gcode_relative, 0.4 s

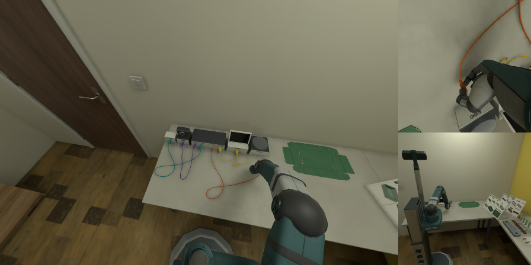R 258 639 43, 62 53 -57, -66 -3 -75, 1, tips 17 34 107, 18 57 108, 7 44 66. Base. Head 100 54. Camera -73 245 877, -10 58 -81, 98 17 0

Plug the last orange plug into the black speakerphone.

G91 G1 X-4.3 Y47.1 Z-12.8 A-0.4 B1.8 C-1.7 S0.0
M100 (thumb) 0.6 2.9 -0.8
M100 (index) 0.3 -2.2 -1.1
M100 (middle) 0.0 1.2 -3.4
